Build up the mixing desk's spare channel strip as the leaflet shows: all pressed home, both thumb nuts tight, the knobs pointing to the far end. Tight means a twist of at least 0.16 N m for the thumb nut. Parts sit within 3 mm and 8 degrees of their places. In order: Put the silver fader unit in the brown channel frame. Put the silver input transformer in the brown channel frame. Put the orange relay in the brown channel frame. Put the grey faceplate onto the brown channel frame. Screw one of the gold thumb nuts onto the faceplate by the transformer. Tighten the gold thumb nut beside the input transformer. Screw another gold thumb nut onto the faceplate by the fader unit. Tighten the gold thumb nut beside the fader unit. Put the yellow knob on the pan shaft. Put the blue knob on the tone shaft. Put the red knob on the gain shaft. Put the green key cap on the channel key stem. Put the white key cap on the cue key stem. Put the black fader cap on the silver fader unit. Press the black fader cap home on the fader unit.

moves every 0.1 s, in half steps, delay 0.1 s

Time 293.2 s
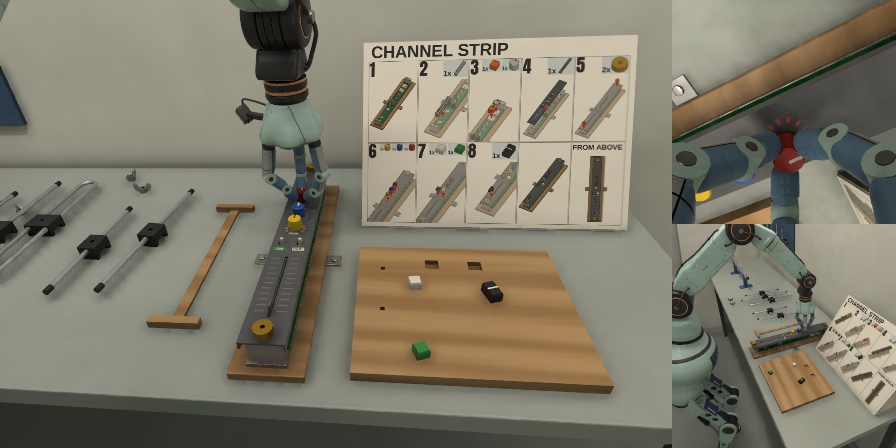C534 R481588394502600500588498547012t500489645i513508646m487508645e464468330

hold
hold
hold
R500502500
R501504502
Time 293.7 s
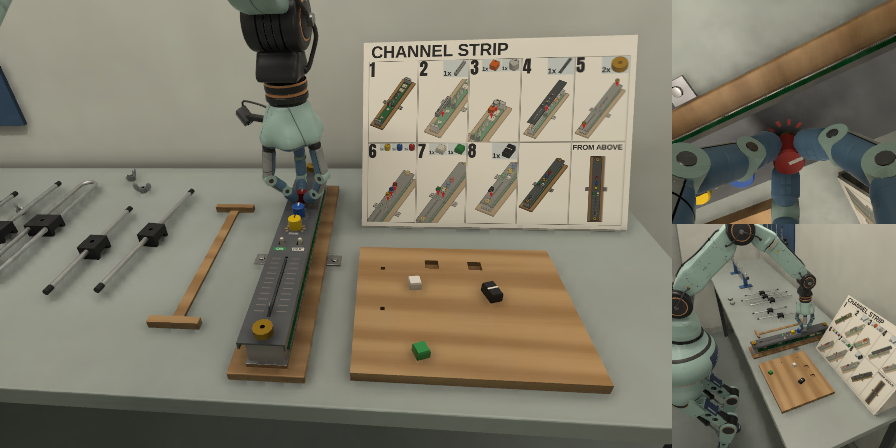C534 R481588394502600500588498547011t500489645i513508646m487509645e464468330

R501504502
R500504500
R502506499
R500506500
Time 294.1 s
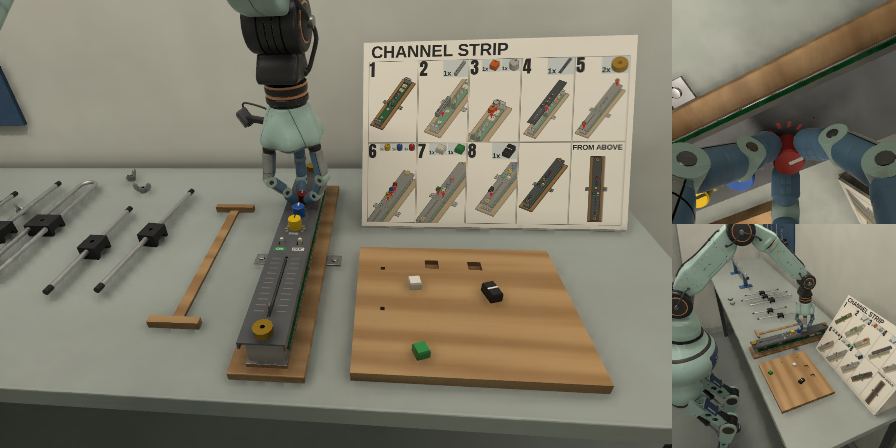C534 R481589394502600500588498547011t500489645i513508646m487509645e464469331

R500504500
R500506500
R500508500t500519489m531484476
hold
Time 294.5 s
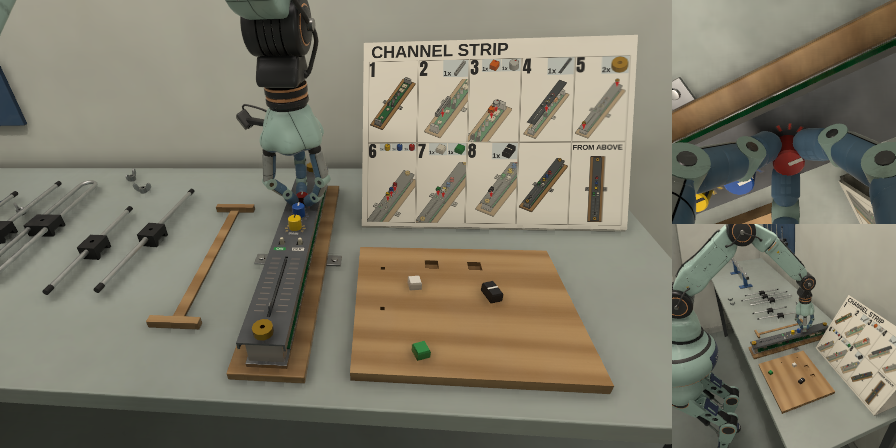C534 R481590394502600501588498547011t500489645i513508645m487509645e464469331

Rm530485477
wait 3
R500504500
R500502500
R500500500
R500498500
hold
R500498500
hold
hold
R503498501t500510495i483493490m517491490
R503496501t500501500i499500500m501500500
R505498502t500498500i502501500m498501500
R507498501t500497499i503502500m497502500
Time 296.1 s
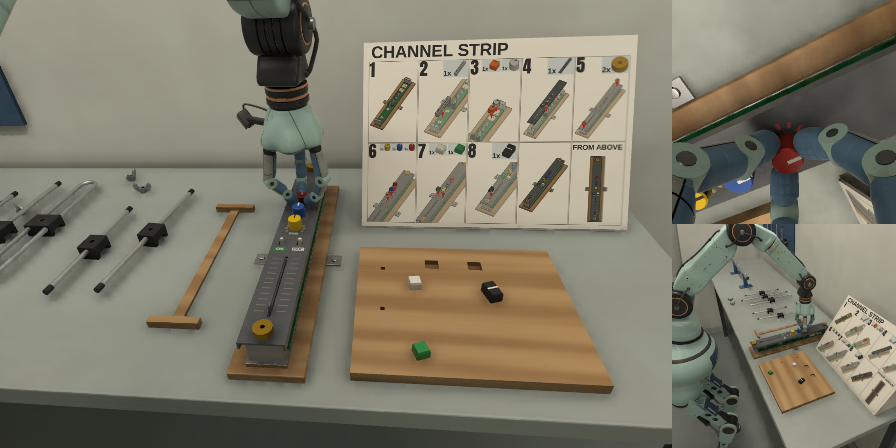C534 R481589394502600500588498547013t500488646i514508646m486508646e464469331

R505496502t500491499i506504500m493505500
R503494501t500490499i507505500m494504500
R500490500t500490500i504502501m496502501
R499486498t500496501
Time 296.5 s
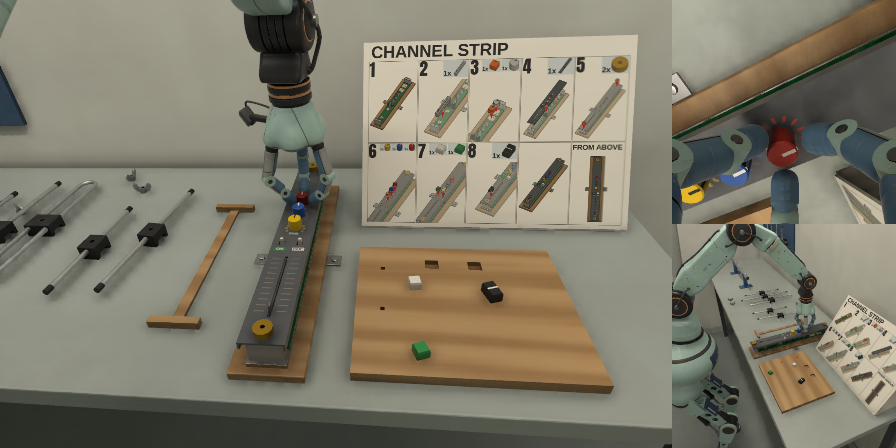C534 R482588394502600500589498547031t500477646i520512646m480512646e465468330

R499484498t500500501
R500486500
hold
R500498500
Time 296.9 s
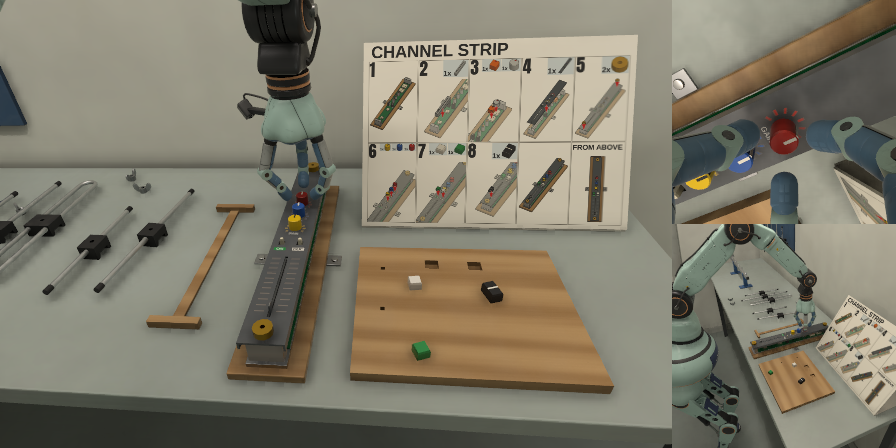C534 R482585394502600500588498547033t500475647i521512647m479512647e464467329

hold
hold
R502488492500508500500t500494500i505503500m495503500
R506478483500516500500t500493500i507504500m493504500
R515480469501526502500m494503500
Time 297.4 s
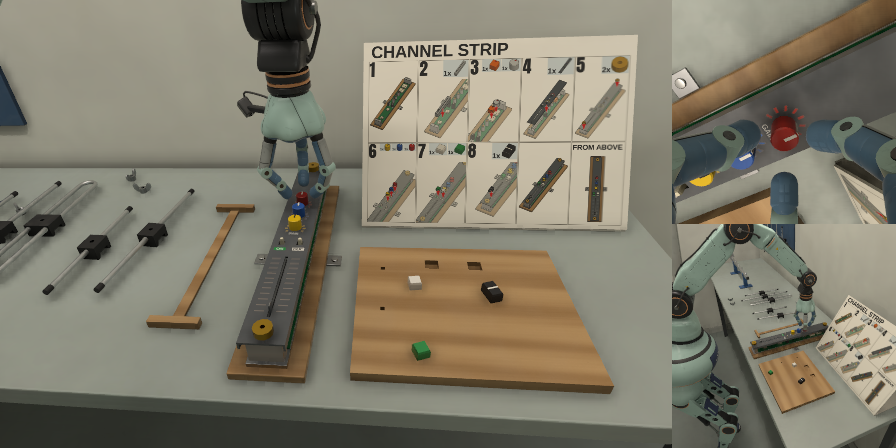C534 R483583393502600500590498543038t500472647i523513647m477514647e464465327

R519488457501532502500
R524496452500536500500
R525500451498538501500
R527504450498538501500
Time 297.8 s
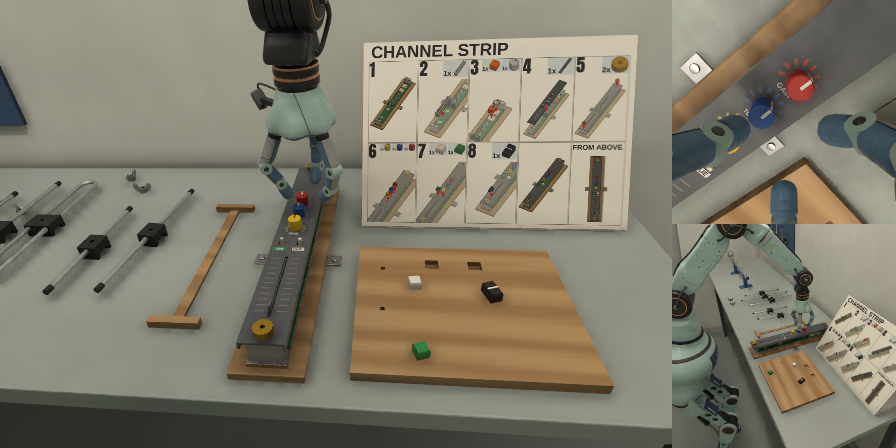C534 R486581385501600501597499524047t500469647i527516647m473516647e465461322

R524504450500536500500
R524506452500536500500
R524506452500536500500
R525506451498536501500
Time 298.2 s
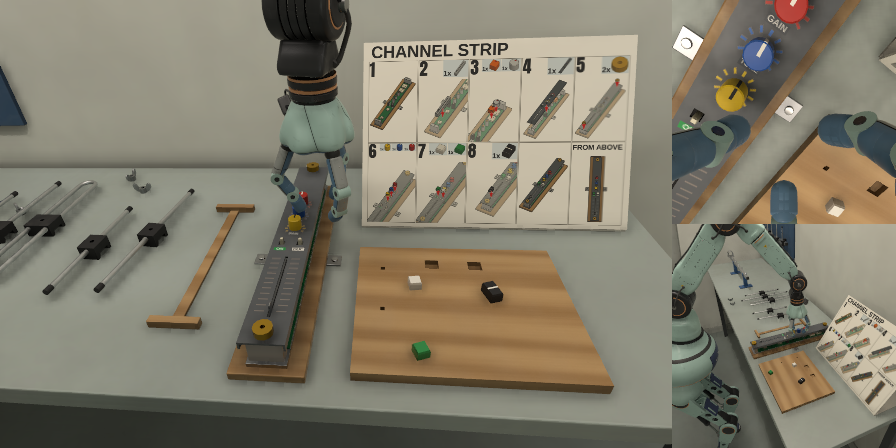C534 R493582373501600500600499492047t500469647i528516647m473516647e468457316

R525504451498536501500
R525506451500536500500
R524506450500536500500
R524506452500536500500
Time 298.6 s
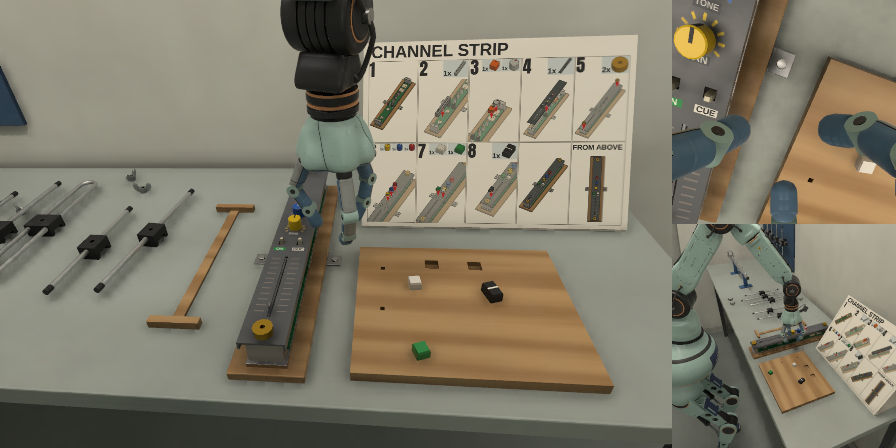C534 R498583363500600500594500466047t500468647i528516647m473516647e470455312

R525506451500538500500
R524506452498536501500
R524506452498536501500
R524508450499536498500
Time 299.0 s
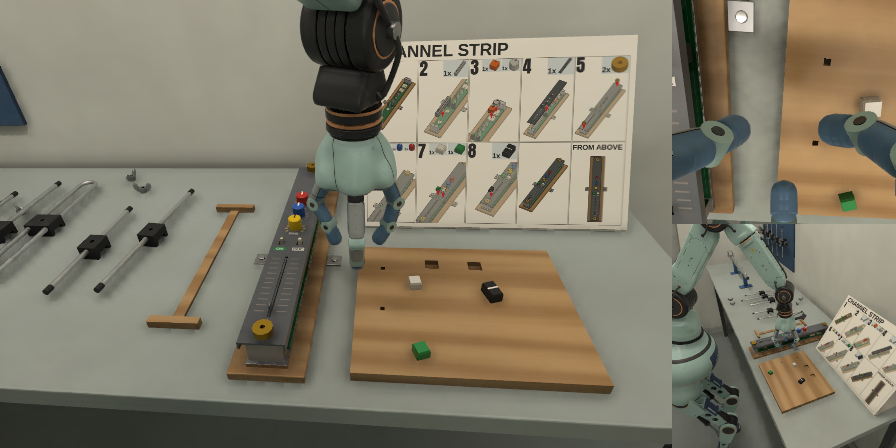C534 R503585354500600500583500444047t500468647i528516647m473516647e472454309

R524506452499536498500
R524506452500536500500
R525506451500536500500
R524506450500536500500
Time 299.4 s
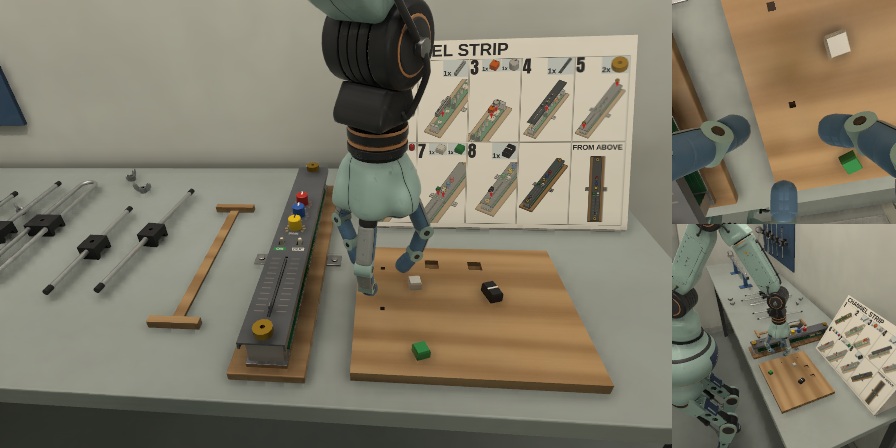C534 R509586342500600500562501421047t500468647i528516647m473516647e475452304

R526506449498536501500
R528512448497536499500
R529522449499534498500
R526530456499526498500
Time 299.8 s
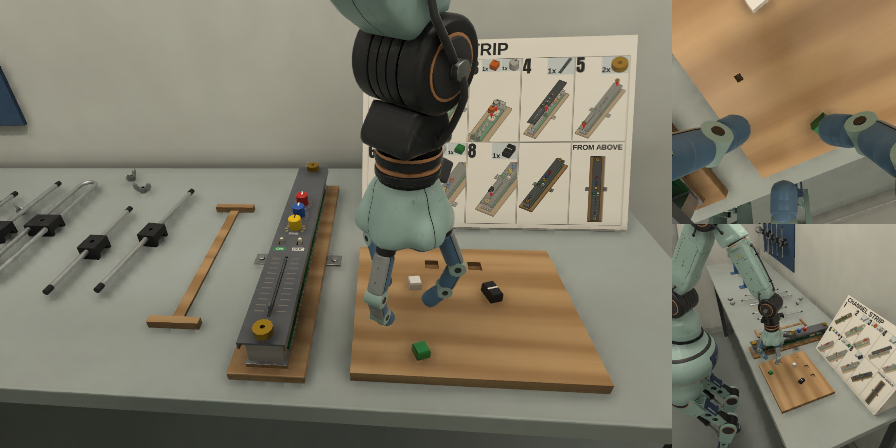C534 R515588331500600500538500408047t500468647i528516647m473516647e480452301

R522532465500518500500
R515526478500510500500
R512520484499508498500
R505510493
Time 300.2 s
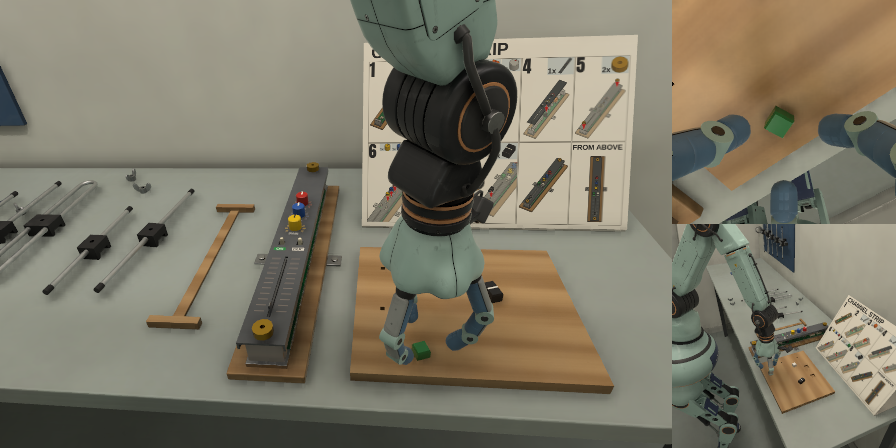C534 R519595324499600500527500404047t500468647i528516647m473516647e485455302

hold
hold
hold
Ri491495500m509495500
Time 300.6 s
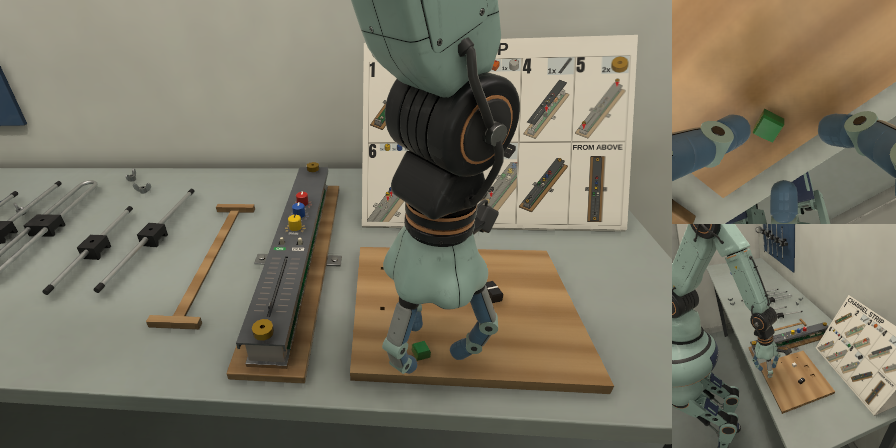C534 R519595323500600500525500403047t500468647i528516647m473516647e485456302

Ri493496502m507496502
Ri493496502m507496502
Ri493496501m507496501
Ri492496500m508496500
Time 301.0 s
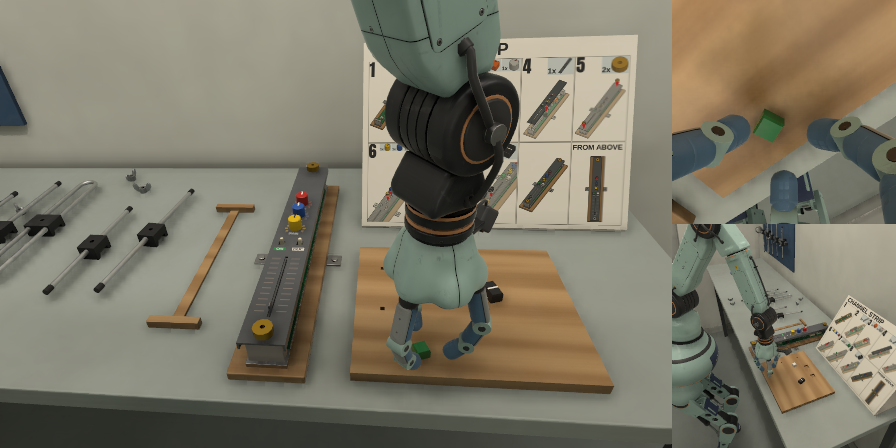C534 R519595323500600500526500403037t500468647i521512649m480512649e485456302

Ri491495499m509495499
Ri490494498m510494498
hold
hold
